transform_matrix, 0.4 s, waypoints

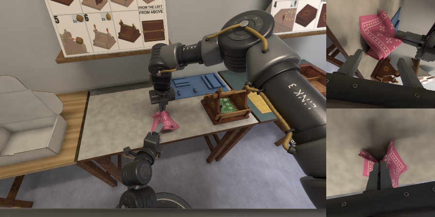R 551 5 88, 0 0 -100, 25 -97 0, 3. L 416 16 82, 87 -32 -37, 35 -13 93, 74. Base. Head 0 50. Camera 127 0 598, 64 0 -77, 0 -100 0
right matrix: 0.968 0.250 -0.002 0.551 0.250 -0.968 -0.003 0.005 -0.002 0.002 -1.000 0.088; gripper: 0.003
left matrix: 0.342 0.352 0.871 0.416 0.940 -0.126 -0.318 0.016 -0.002 0.928 -0.374 0.082; gripper: 0.074
base: 0.000 0.000 0.000
head: 0.001 0.873

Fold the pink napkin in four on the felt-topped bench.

right matrix: 0.968 0.249 -0.003 0.550 0.249 -0.968 -0.004 0.004 -0.004 0.003 -1.000 0.094; gripper: 0.000
left matrix: 0.341 0.352 0.871 0.416 0.940 -0.126 -0.317 0.016 -0.002 0.927 -0.374 0.082
